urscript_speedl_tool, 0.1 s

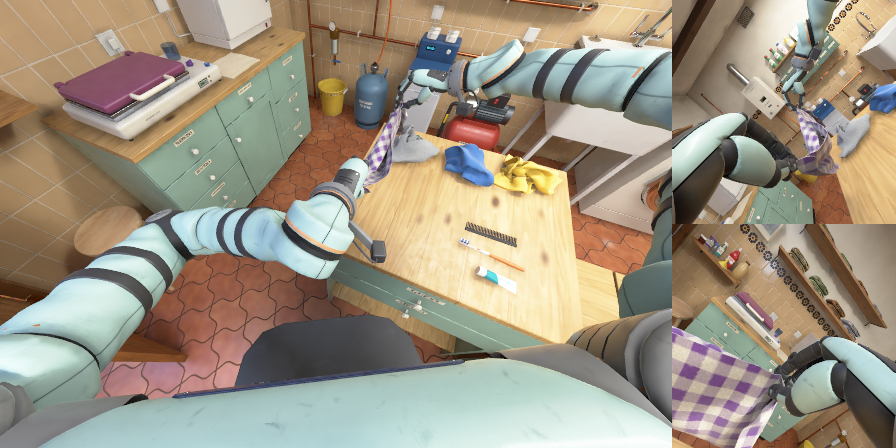R 167 316 548, -37 89 25, -74 -45 50, 0, tips 15 39 102, 20 47 105, 4 43 103. L 43 316 284, 17 84 52, -27 54 -80, 0, tips 14 -42 102, 16 -45 105, 4 -37 101. Base. Head -6 54. Camera 1425, 0 85 53, 100 0 0

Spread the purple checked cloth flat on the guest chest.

speedl(in_tool([-0.034, -0.159, 0.024, 0.16, -0.09, 0.16]), a=5) # right
rq_move(255) # right
set_thumb([0.000, 0.000, 0.000]) # right
set_index([0.000, 0.000, 0.000]) # right
set_middle([0.000, 0.000, 0.000]) # right
speedl(in_tool([0.132, 0.040, 0.074, -0.08, 0.06, 0.14]), a=5) # left
rq_move(255) # left
set_thumb([0.000, 0.000, 0.000]) # left
set_index([0.000, 0.000, 0.000]) # left
set_middle([0.000, 0.000, 0.000]) # left
set_base([0.000, 0.000, 0.00])
set_head([0.00, 0.00])
